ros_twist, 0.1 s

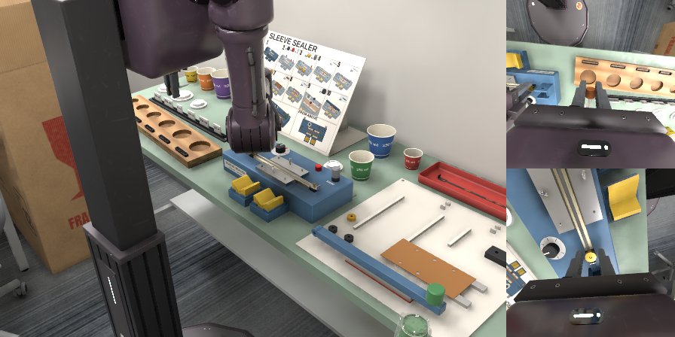R 337 69 86, 0 -1 -100, -96 28 0, 29. L 248 295 218, 0 0 -100, 5 100 0, 17. Base. Camera -479 -870 779, 56 65 -52, 73 -68 -6

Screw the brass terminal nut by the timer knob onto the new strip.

right_twist: {linear: {x: 0.000, y: 0.000, z: 0.050}, angular: {x: 0.00, y: 0.00, z: 0.00}}
right_gripper: {position: 0.029}
left_twist: {linear: {x: 0.000, y: 0.000, z: 0.000}, angular: {x: 0.00, y: 0.00, z: 0.00}}
left_gripper: {position: 0.000}
cmd_vel: {linear: {x: 0.000, y: 0.000}, angular: {z: 0.00}}
